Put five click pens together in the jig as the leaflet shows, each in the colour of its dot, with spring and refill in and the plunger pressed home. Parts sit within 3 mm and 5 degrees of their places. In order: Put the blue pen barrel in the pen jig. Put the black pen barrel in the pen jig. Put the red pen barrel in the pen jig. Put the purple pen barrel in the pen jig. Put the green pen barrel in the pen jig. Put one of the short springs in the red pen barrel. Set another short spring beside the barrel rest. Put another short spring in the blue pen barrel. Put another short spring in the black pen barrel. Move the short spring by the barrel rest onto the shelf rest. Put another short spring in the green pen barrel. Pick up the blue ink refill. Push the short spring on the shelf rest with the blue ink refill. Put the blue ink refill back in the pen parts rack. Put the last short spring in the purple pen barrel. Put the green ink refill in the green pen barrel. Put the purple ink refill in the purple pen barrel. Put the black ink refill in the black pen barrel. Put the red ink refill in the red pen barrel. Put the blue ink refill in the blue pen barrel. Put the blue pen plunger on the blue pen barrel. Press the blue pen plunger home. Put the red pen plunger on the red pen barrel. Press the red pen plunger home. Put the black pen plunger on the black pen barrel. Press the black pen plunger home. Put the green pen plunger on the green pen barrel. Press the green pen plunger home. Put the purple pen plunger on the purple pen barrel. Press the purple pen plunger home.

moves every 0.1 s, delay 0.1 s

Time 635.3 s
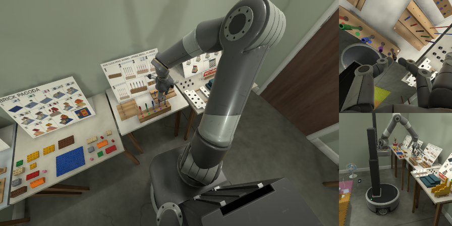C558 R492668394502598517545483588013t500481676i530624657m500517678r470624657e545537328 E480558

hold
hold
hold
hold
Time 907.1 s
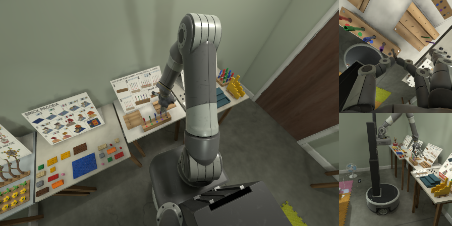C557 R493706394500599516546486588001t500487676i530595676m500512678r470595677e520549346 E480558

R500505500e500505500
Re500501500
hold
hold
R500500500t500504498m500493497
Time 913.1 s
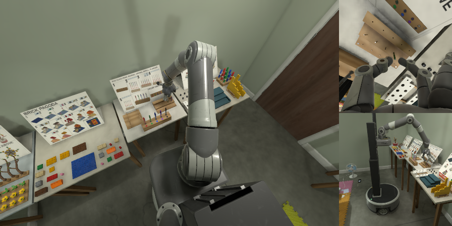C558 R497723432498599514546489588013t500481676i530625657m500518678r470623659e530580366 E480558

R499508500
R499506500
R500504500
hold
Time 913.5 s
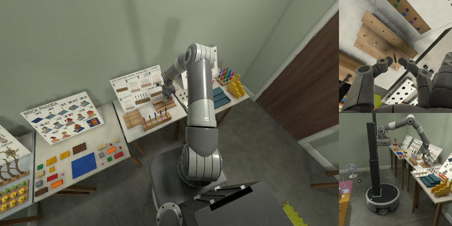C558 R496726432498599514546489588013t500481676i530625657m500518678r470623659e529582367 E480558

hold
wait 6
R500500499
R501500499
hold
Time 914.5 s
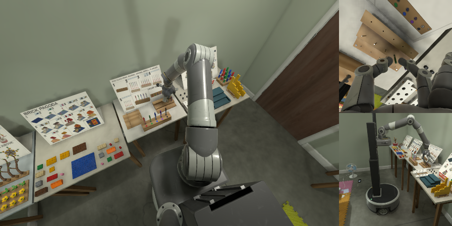C558 R496727432498599514546489588013t500481676i530625657m500518678r470623659e529583367 E480558

hold
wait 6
Rt500505500m500496500r500502498
hold
Rm500496500
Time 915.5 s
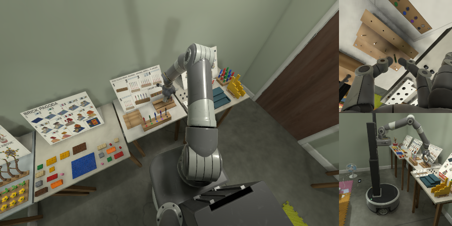C558 R497727432498599514546489588010t500482676i530625657m500516678r470622659e529582367 E480558

Rt500505500m500495500
Rt500505500
Rm500495500
Rt500501499m500496498r500502498
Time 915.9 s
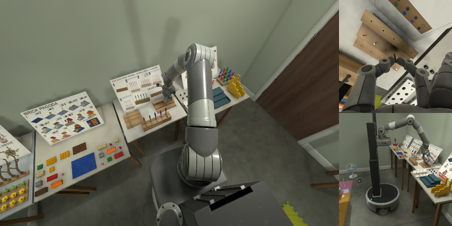C558 R497727432498599514546489588002t500487676i530625657m500513679r470622660e529582367 E480558

Rt500504498i500496503m500492496r500499501
Rt500504497i500491507m500491495r500494505
Rt500506497m500491496r500492507
Ri500492506r500491507
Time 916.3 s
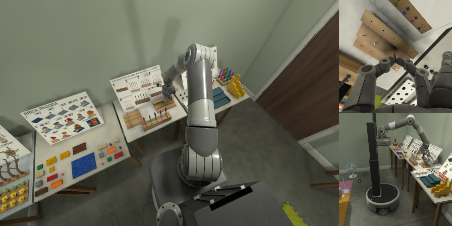C558 R497727432498599514546489588001t500487676i530619662m500511677r470619662e529582367 E480558

Rt500506498i500492506m500492497r500492505
Ri500492505r500495503
Ri500492505r500497502
Ri500492505
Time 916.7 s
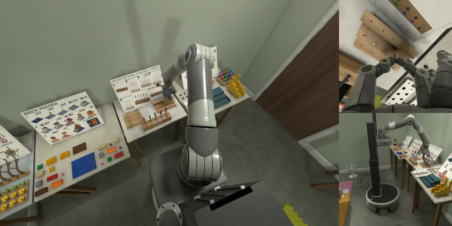C558 R497727432498599514546489588001t500487675i530609669m500511677r470605672e529583367 E480558

Ri500492505
Ri500492505
hold
R500498500
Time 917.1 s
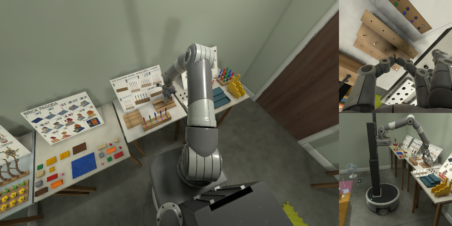C558 R497727432498599514546489588001t500487675i530600674m500511678r470605672e529583367 E480558

R500491500e501492500
R500484500e501485501
R500480500e500481501
R500483499e499483501
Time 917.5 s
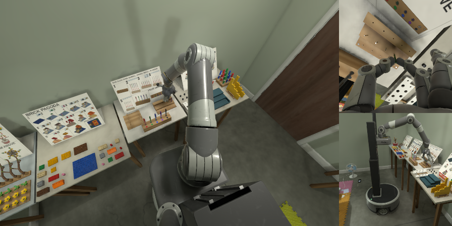C558 R497726432498599514546489588001t500487675i530598675m500511678r470605672e530583367 E480558

R500489500e499488500
R500496500
hold
hold
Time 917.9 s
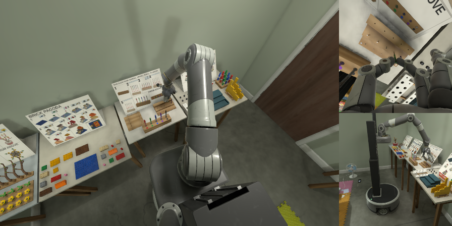C558 R497727432498599514546489588001t500487675i530598675m500511678r470605672e529583367 E480558

hold
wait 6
R499494497
R497487493
R494481491
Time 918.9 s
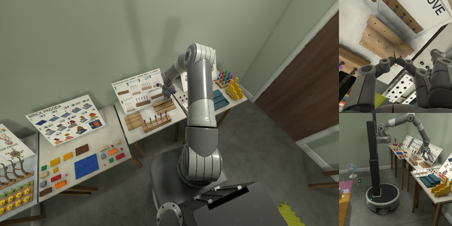C558 R496726432498599514546489588001t500487675i530598675m500511678r470605672e529582366 E480558

R493479490
R492479488
R492481487499501499500
R491482485
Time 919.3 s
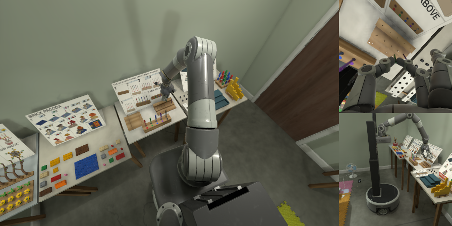C558 R493717427498599514546488588001t500487675i530598675m500511678r470605672e528573363 E480558

R490483483
R489484483
R489485483
R489486483
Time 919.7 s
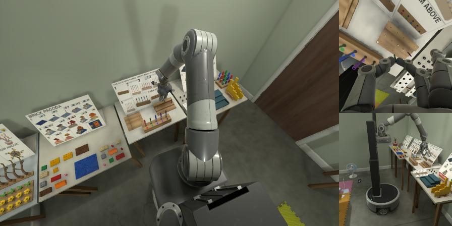C558 R489710420499599514546488588001t500487675i530598675m500511678r470605672e525564358 E480558

R489488482
R488489481e496487491
R488490480e496488491
R488492479
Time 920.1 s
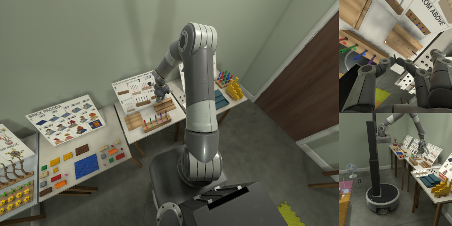C558 R484704412499599514546488588001t500487675i530598675m500511678r470605672e522558353 E480558

R487493478
R486494477500499499500
R487495478
R486496478
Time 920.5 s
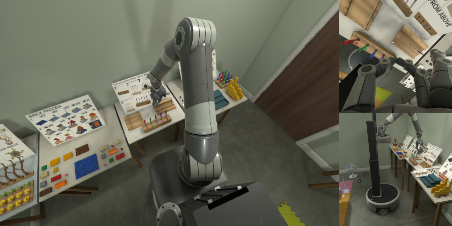C558 R478701403499599514546488588001t500487675i530598675m500511678r470605672e518553348 E480558

R486497478499500500500
R487497478
R486497478
R486498478
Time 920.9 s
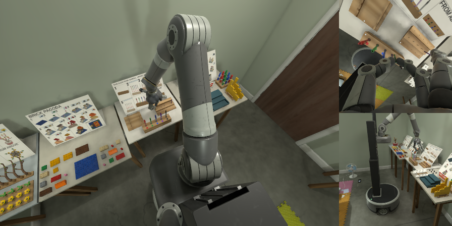C558 R473699393500599514546488588001t500487675i530598675m500511678r470605672e513549344 E480558

R487499478
R488501479
R490503481
R491503485
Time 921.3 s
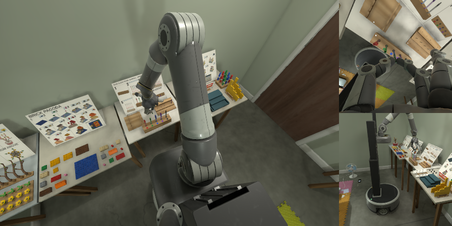C558 R467699383500599513546488588001t500487675i530598675m500511678r470605672e507546340 E480558

R493503488e494500498
R495502492e496500499
R496502494e496500499
Re498500500
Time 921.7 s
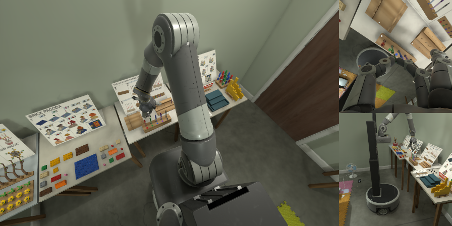C558 R464700378500599513546488588001t500487675i530598675m500511678r470605672e504546338 E480558

hold
hold
hold
hold
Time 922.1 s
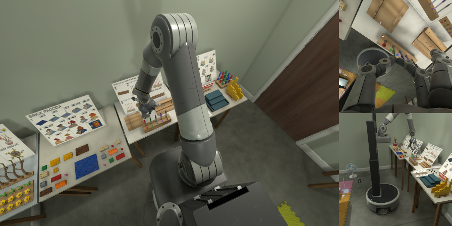C558 R463701377500599513546488588001t500487675i530598675m500511678r470605672e503546338 E480558

hold
hold
R500500500
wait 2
R499502500
R499504501
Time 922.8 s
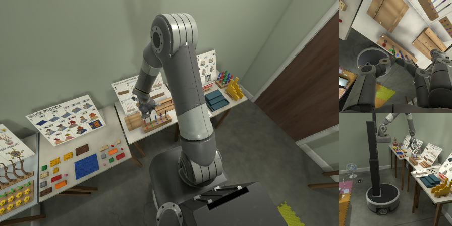C558 R463701377500599513546488588001t500487675i530598675m500511678r470605672e503546338 E480558

R499505501
R499505501
R500503500
R500501500
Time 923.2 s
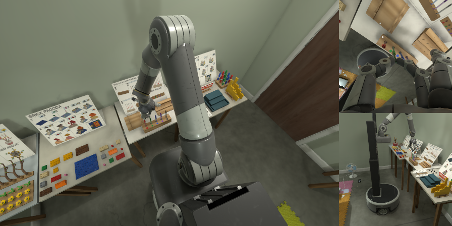C558 R462703378500599513546488588001t500487675i530598675m500511678r470605672e502547339 E480558

R500500500
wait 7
R500501500
R500505500e500505500
R500507500e501508499
R500505500e501506499
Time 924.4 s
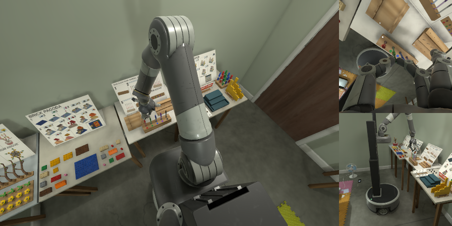C557 R462704378500599513546488588001t500487675i530598675m500511678r470605672e501548340 E480558

Re500501500
hold
hold
hold
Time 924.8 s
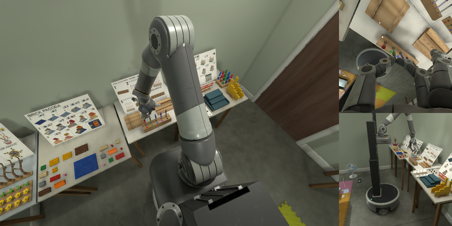C558 R462703378500599513546488588001t500487675i530598675m500511678r470605672e502548340 E480558

hold
hold
hold
hold
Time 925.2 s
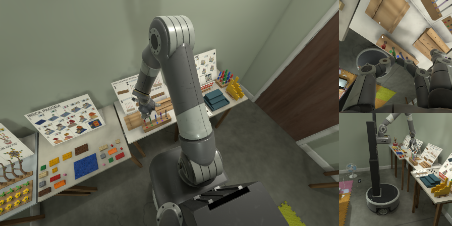C558 R462703378500599513546488588001t500487675i530598675m500511678r470605672e502548340 E480558

hold
hold
hold
R500504500e500504500
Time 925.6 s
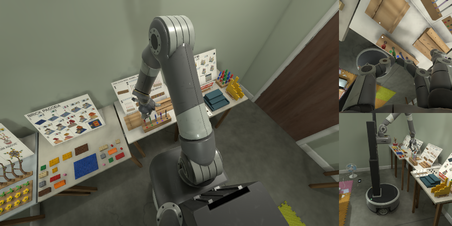C558 R462703378500599513546488588001t500487675i530598675m500511678r470605672e502548340 E480558

R500511500e500511500
R500515500e501516500
R500514500e501514499
R501508500e500508499
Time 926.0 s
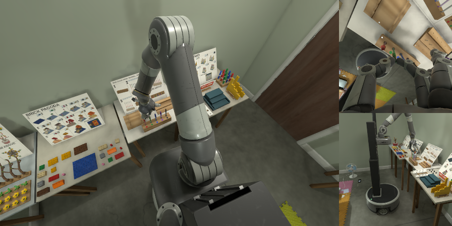C558 R462703378500599513546488588001t500487675i530598675m500511678r470605672e502548340 E480558

Re500502500
R500500500
hold
hold
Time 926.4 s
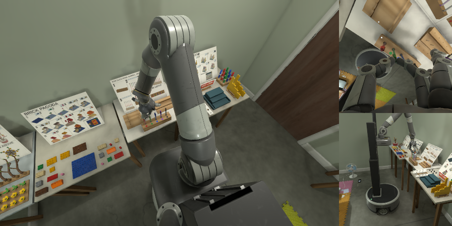C558 R462703378500599513546488588001t500487675i530598675m500511678r470605672e502548340 E480558

hold
hold
hold
hold
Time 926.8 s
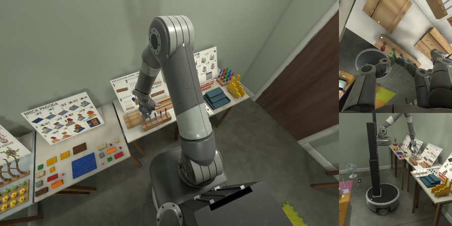C558 R462703378500599513546488588001t500487675i530598675m500511678r470605672e502548340 E480558

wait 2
Rt500504499m500495499r500501499
Rt500501500m500499500r500501500
Rt500499500m500501500r500501500
Rt500497500m500502500
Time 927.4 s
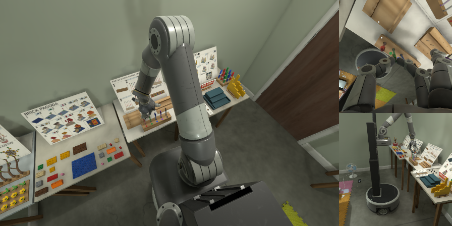C558 R462703378500599513546488588001t500487676i530598675m500512678r470604673e502548340 E480558

Rt500496499m500503499
hold
Rt500497500i500506497r500505497
Ri500515491m500501500r500508495
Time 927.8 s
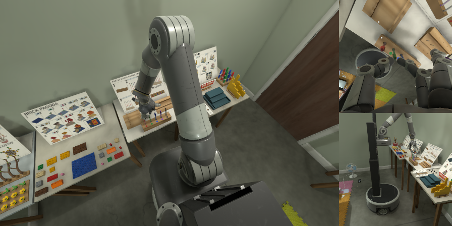C558 R462703378500599513546488588007t500484675i530598675m500515678r470605672e502548340 E480558

Rt500498501i500519487r500514490
Ri500517488r500509493
Ri500512490r500506496
Ri500508493m500501501r500505496
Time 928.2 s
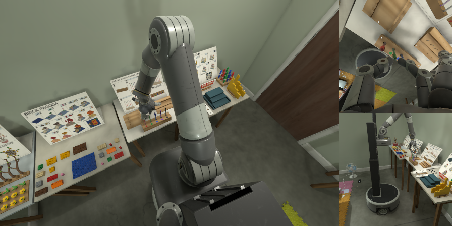C558 R462703378500599513546488588010t500482676i530616664m500516677r470615666e502548340 E480558

Ri500505496r500505496
Rr500507494
Rr500506494
hold
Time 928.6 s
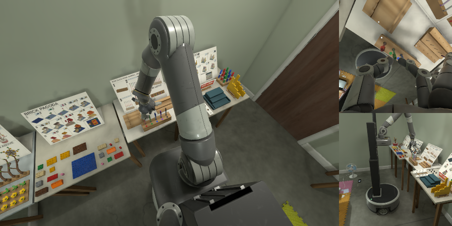C558 R462703378500599513546488588011t500482676i530625657m500517678r470620661e502548340 E480558

Rr500505496
hold
Rt500505500m500494500r500505496
hold
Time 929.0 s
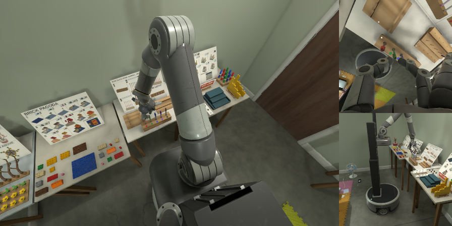C558 R462703378500599513546488588011t500482676i530624657m500517678r470622660e502548340 E480558

Rt500505500m500494500
Rt500505500m500494500
Rt500505500
Rt500505498m500492497r500499501
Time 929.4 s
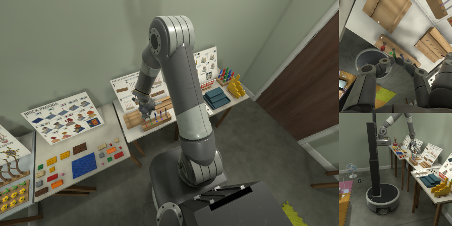C558 R462703378500599513546488588000t500487676i530624657m500509679r470625657e502548340 E480558

Rt500514494i500496503m500479490r500496504
Rt500522488i500493506m500466480r500493506
Rt500526486i500493506m500462475r500492507
R500501500i500492506r500492506
R500505500i500492506r500492506e500506500
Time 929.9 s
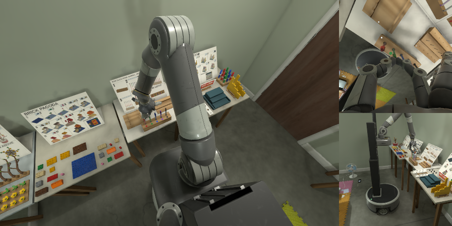C558 R462703378500599513546488588000t500490675i530619662m500507678r470619662e502548340 E480558

R500511500i500492506r500492506e501512499
R500512500t500522488i500492505m500465479r500492505e501513499
R500508499t500518491i500493504m500470483r500495503e500508500
Rt500513494i500498501m500477488r500499500e498505502
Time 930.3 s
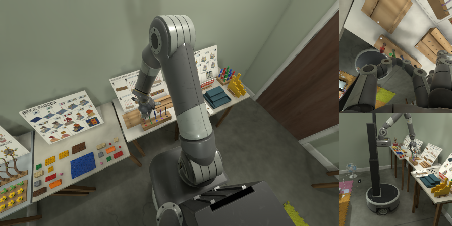C557 R462702378499599514546488588000t500492674i530610669m500506677r470610669e502547339 E480558

Ri500498501m500478489r500499500
Rt500512495i500498501m500479490r500498501
Rt500508497i500499500m500484493r500498501
Rt500505498i500503498m500490496r500502499
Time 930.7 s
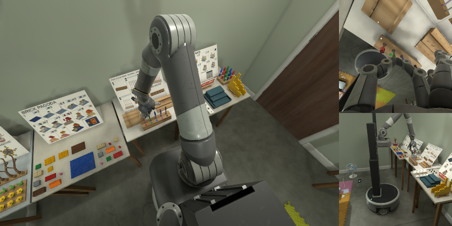C557 R462701378499599514546488588000t500492674i530605671m500506677r470606671e502547339 E480558

Rt500503499i500507496m500494498r500505496
Ri500508495r500508495
Ri500507495m500493498r500507495
Ri500505496r500506496
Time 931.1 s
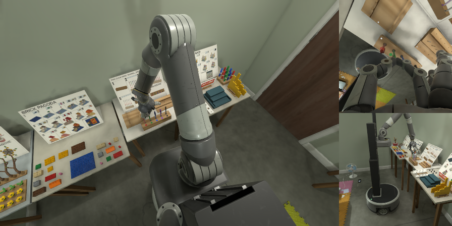C557 R462701378499599514546488588000t500492674i530610668m500506677r470610668e502547339 E480558

Ri500504497
hold
Rr500502499
hold
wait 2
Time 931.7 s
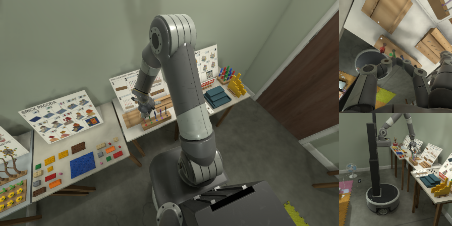C557 R462701378499599514546488588000t500492674i530616664m500507677r470617663e502547339 E480558

R502505500r500501499
R502500500e498497503
R501494500e497490503
R500490500r500499500e497488503
R500493499t500503499e499492501
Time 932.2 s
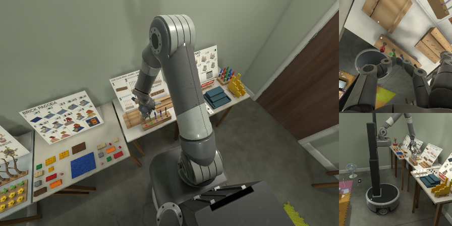C558 R462703378500599513546488588000t500492675i530616664m500507678r470618663e502547339 E480558

Rt500504499m500491496r500499501e500497500
Rt500505498i500499501m500490495r500499501
Rm500489495r500498502
Rt500506498i500498502r500497502
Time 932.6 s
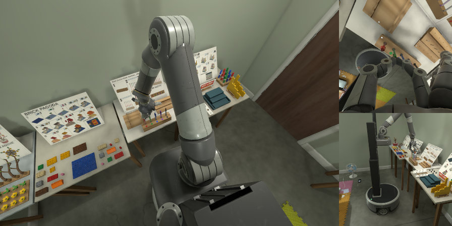C558 R462703377500599513546488588000t500491675i530616664m500507678r470616664e502548339 E480558

Rt500507497i500498502m500487494
Rt500505498i500499500m500490495r500499500
Rt500498500i500504496m500499498r500505496
Rt500491501i500509492m500508500r500510492
Rt500489501i500511492m500510500
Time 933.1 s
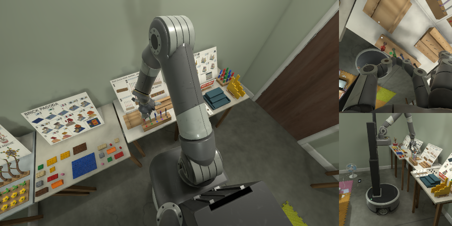C558 R462703377500599513546488588000t500491675i530614665m500507678r470614665e502548339 E480558

Rr500507495
Rt500495500
hold
hold
